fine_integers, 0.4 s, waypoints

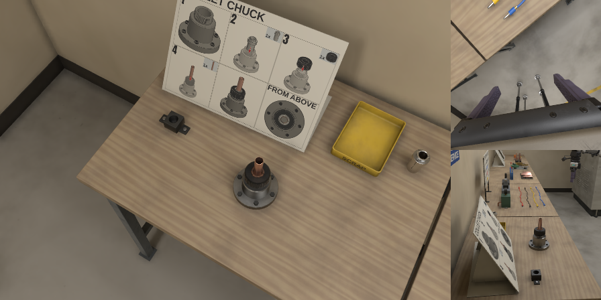R 652 -51 232, 0 0 -100, 0 -100 0, 110. Base. Camera 417 279 1040, 27 37 -89, 80 -60 -1
65165,-5052,23166,-31399,5,-59,11000,0,0,0

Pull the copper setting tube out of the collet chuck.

65369,-4953,22983,-31413,-2,-6,11000,7501,2300,1183
